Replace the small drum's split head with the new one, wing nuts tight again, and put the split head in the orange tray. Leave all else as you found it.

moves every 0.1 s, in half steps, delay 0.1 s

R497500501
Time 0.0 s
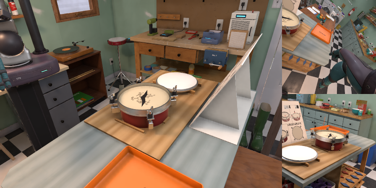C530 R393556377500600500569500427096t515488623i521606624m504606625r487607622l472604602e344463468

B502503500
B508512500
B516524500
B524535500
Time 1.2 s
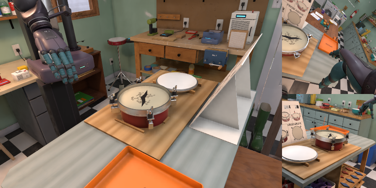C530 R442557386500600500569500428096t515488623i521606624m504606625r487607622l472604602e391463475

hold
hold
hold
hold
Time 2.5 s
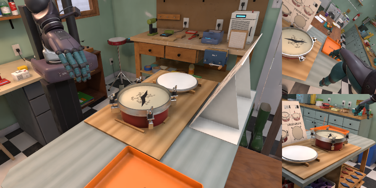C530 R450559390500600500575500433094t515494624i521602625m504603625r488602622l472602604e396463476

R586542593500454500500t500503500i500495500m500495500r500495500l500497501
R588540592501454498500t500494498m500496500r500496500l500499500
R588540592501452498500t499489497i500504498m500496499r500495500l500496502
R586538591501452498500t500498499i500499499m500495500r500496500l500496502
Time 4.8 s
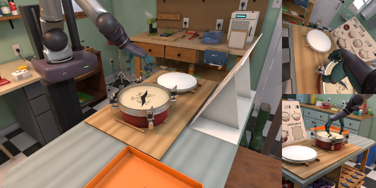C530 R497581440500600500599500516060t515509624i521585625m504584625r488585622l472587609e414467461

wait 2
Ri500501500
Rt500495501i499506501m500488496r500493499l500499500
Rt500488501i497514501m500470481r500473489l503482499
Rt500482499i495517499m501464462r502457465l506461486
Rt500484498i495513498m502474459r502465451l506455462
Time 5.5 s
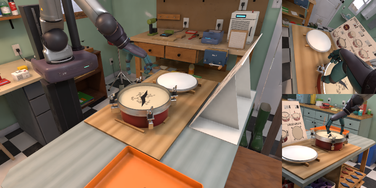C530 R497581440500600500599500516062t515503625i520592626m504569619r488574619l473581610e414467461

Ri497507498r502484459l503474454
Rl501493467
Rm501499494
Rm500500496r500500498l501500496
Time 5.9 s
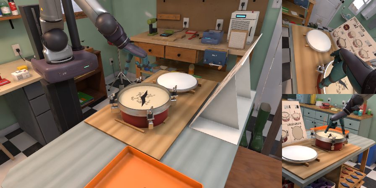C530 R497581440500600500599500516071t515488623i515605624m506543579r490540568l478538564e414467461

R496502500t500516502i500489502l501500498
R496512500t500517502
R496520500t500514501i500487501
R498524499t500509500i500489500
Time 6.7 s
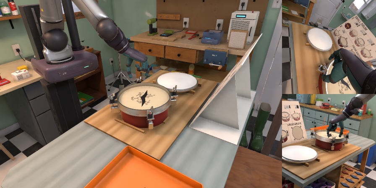C530 R497586440500600500599500516036t515513624i515583625m506543575r490540566l479539560e417469457

R497524503501496498500t500509500i500488500
R496514500501490498500t500509500i500488500
R496504500501480498500t500510500i500488500
R496500499500472500500t500511500i501489500
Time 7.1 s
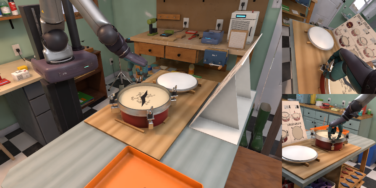C530 R497590440500600500598500518017t515524625i515569626m506543575r490540566l479539560e418470453

R496498499500464500500t500507500i501494500
R498498499500458500500t500505500i500498500
R496498499500454500500t500503498i500494498e517512483
R497498497500452500500t500509497i502487496m500500497r500501498l500501498
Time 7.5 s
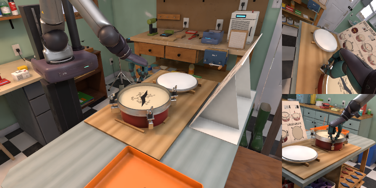C530 R497590440500600500593500536005t516532625i516561626m506543575r490540566l479539560e420472450

R499498497500450500500t500516494i503481493r500500497l500500497
R498498499500450500500t499518494i504479493m500500497r500500497l501500497
R496498499500450500500m500500497r500500497l501500497
R496498500500450500500m500500497r500500497
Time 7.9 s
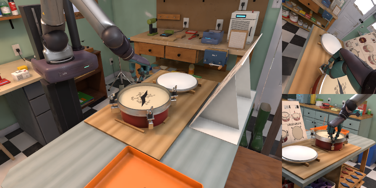C530 R497590439500600500580500560002t522535624i516560626m506544572r490540563l479539557e423474446

R495498502500448500500t493516494i503480492m500500497r500500497l500500498
R495498502500448500500m500500497r500500497l500500498
R495500502500450500500
R495498502500452500500t494515495m500500497r500501497l500501498
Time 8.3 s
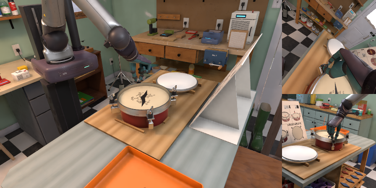C530 R497590439500600500560500580001t523536624i516559626m506544568r490540560l479539554e426477443

R495498502500456500500
R496498500500462500500t498513495i503484494m500500497l500501498
R496500500500470500500t499508498i502489497m500500497r500501499
R496500500500478500500t499507498i501491497m500501498l500501499
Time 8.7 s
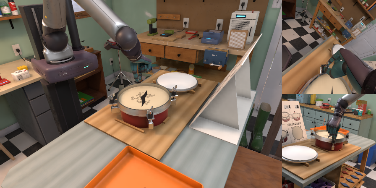C530 R497590440500600500538500593001t519535624i516558626m506544565r490541557l478540552e430480440

R494500500500490500500t500504499i501495499m500501500
R496500500500506500500t501500500i499499500m499500502r500499501l501500501
R494498498500522500500t501498500i500501500
R490498498500536500500t501496500i500503499e485484516
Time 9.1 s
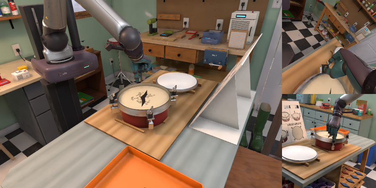C530 R497590440500600500530500595003t519535624i516560626m506545564r490541557l478541551e431481439

R484496496500544500500t500499500i499499499
R483496495500548500500t500498500i500501499
R481496494500548500500t498489500i499510499m500500502r500500502l500499502
R481496494500550500500t497479500i500522498m500501503r500500504l501498503
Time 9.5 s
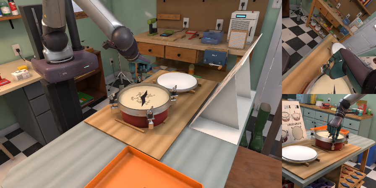C530 R495590439500600500550500586007t519532624i515564626m506544566r491540558l478541552e427478442

R481496494500550500500t497490500i500511499m500499506r500499503l501498503
R483496495500550500500t498486500i501514499m500499505r499501504l501498503
R483496495500548500500t498492500i500504500m500499505r499501504l500500502
R483496495501548498500t499486500i500511501l500500502
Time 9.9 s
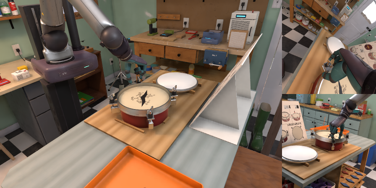C530 R493590438500600500573500568032t516516625i515581625m506544571r491540562l479538556e422474445

R484494498501546498500t499493500i500505501r500500502
R486496498500540500500t500491500i500507500r500500502l500500502
R490496498500528500500
R492498499r500500501
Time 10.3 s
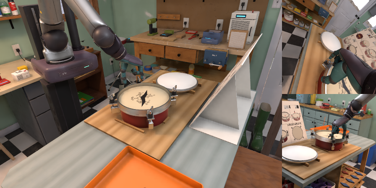C530 R490589438500600500588500547049t515503625i515591626m506544574r490540565l479538558e417471449

hold
hold
R497498501
hold
hold
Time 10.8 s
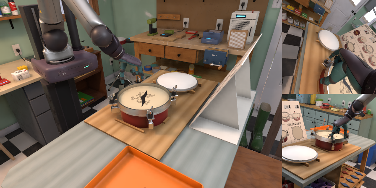C530 R490589438500600500591500541055t515499625i515594625m506544574r490540566l479539559e416471450

hold
R495498502
R490500503
R488500504
R485500505
R483498504
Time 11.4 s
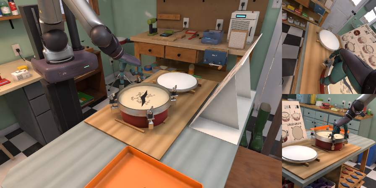C530 R489589438500600500591500541055t515499625i515594625m506544574r490540566l479539559e416470451

R483498504
R483498506
R483498506
R483498504
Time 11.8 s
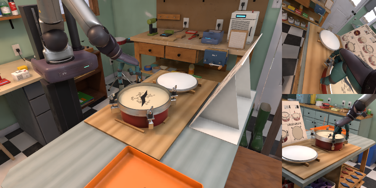C530 R487589438500600500591500541055t515499625i515595625m506544574r490540566l479539559e414470452

R482498501
R482498497i501496501
R481498493
R482500491i502494502
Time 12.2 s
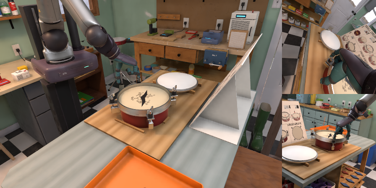C530 R485589439500600500591500541057t515499625i514598624m506544574r490540566l479539559e413469452

R486500488
R488500487i501492502
R490498483
R492498482i499493501
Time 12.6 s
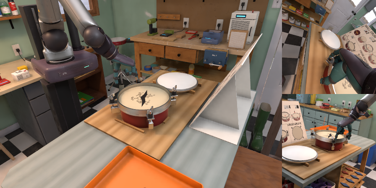C530 R483589437500600500591500541056t515499625i517596626m506544574r490540566l479539559e412469452

R495500481i498494500
R499500482
R502500484498502499500
R504498484i498499499
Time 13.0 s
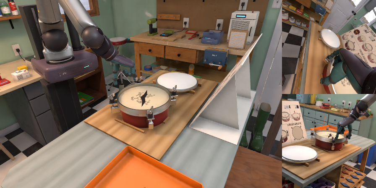C530 R482589435500600500591500542053t515499625i516591626m506544574r490540566l479539559e413469451

R506498485i498500499
R508498486i498501499
R509498489i498503500
R510498491i498504500
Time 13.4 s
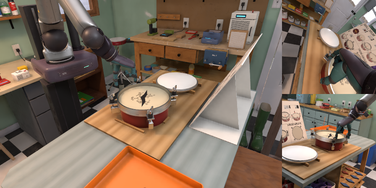C530 R483589432500600500591500541052t515499625i516589625m506544574r490540566l479539559e413470450

R511498494i498505500
R512498496i498505499
R513498501i499505499
R513498505i499505499
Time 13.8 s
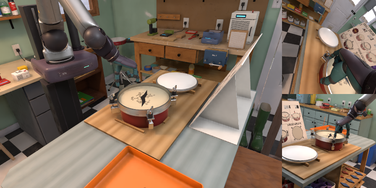C530 R485589431500600500591500541053t515499625i514591626m506544574r490540566l479539559e414471449

R512498507i499506499
R511498511
R510498513i500506499
R507498516
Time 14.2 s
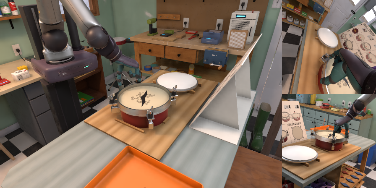C530 R487589432500600500591500541054t515499625i514593626m506544574r490540566l479539559e415471449

R503498519i501506499
R501498520
R499498519i502505499
R495498517
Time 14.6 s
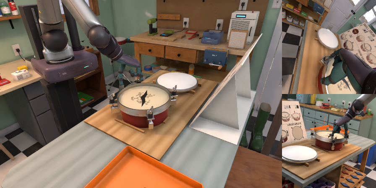C530 R489589434500600499592500540055t515499625i513595625m506544574r490540566l479539559e415471450

R493498519
R491500518i503501500
R489500517
R488500514i503498501
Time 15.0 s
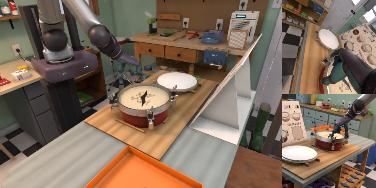C530 R488589436500600500592500540057t515499625i514598624m506544574r490540566l479539559e415470451

R487498512
R485498511i502496501
R482498508i501496501
R481498505i501495501
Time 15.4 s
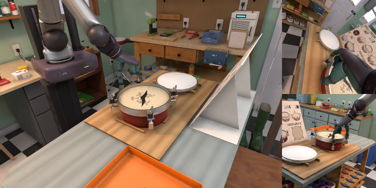C530 R487589438500600499592500540057t515499625i516598625m506544574r490540566l479539559e414469452

R480498501i501495501
R481500499i501494501
R481500494
R481500493i500493501
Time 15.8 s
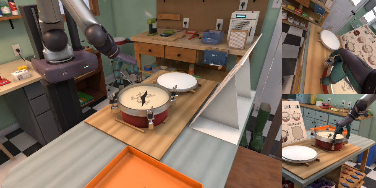C530 R485589439501600500591500540056t515499625i516597625m506544574r490540566l479539559e413469453

R483500489e503500503
R486500488i499492501
R489500485
R491500484
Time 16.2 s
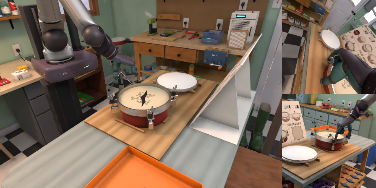C530 R483589437500600500591500541055t515499625i516596625m506544574r490540566l479539559e412469453

R496500483
R498500484
R500498483i498497500
R502498484
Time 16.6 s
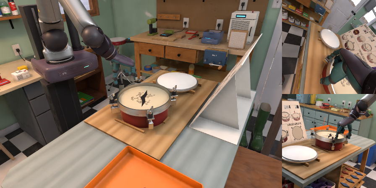C530 R483589435500600500591500541053t515499625i516591626m506544574r490540566l479539559e413469452

R504498484i498499500
R506498485i497501500
R507500488i497503500
R509500489i497504499
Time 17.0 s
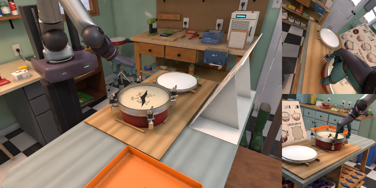C530 R483589433500600500591500541052t515499625i516589626m506544574r490540566l479539559e414470451

R510498491i498504499
R512498496i499505499
R513500501i499506499
R514500503i500506499
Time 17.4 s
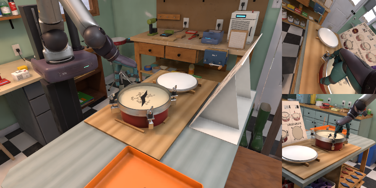C530 R485589431500600500591500541053t515499625i514590626m506544574r490540566l479539559e415470450

R513498505i500506499
R511498509i500506499
R508498512i500507499
R507500516
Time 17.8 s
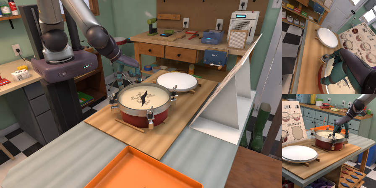C530 R488589432500600500591500541054t515499625i514592626m506544574r490540566l479539559e416471450

R504500517i501506499
R501500518
R500498517i501505499
R495498517
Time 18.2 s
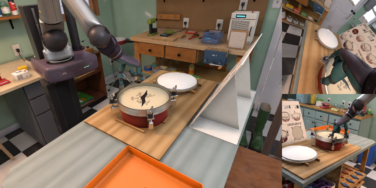C530 R489589434500600500591500540055t515499625i514595625m506544574r490540566l479539559e416470450

R493498517i502503499
R491500518
R489500517i502500500
R487498516
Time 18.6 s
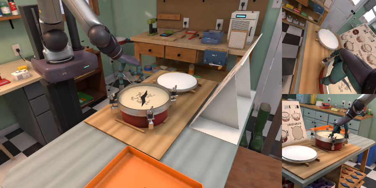C530 R488589436500600499592500540057t515499625i514598624m506544574r490540566l479539559e415470451

R488498513i502498501
R490498509
Ri503496501
hold
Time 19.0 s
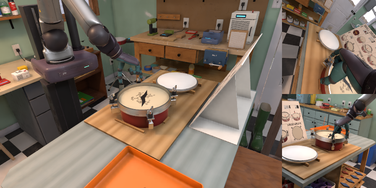C530 R487589438500600499592500540057t515499625i514598625m506544574r490540566l479539559e415469452

Ri502495501
Ri501495501
hold
Ri501495501
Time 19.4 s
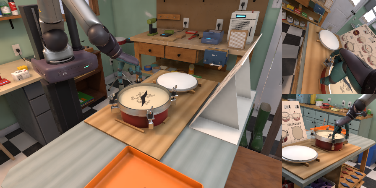C530 R487588438500600500592500540056t515499625i516597625m506544574r490540566l479539559e414469453

hold
Ri501495501
hold
R493500501i500495501
